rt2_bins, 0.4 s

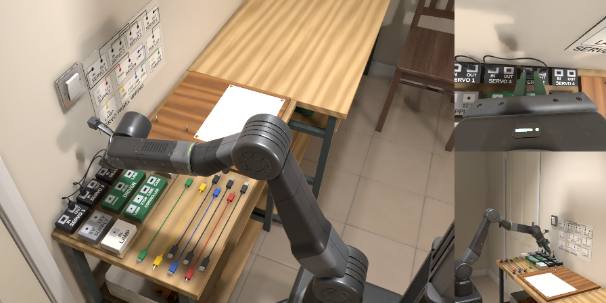R 754 -44 92, 57 -8 -82, 11 -98 17, 14. Base. Camera 99 615 1045, 27 -63 -72, -91 -40 1

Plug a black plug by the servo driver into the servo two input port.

0 140 129 118 161 113 110 255 128 128 128
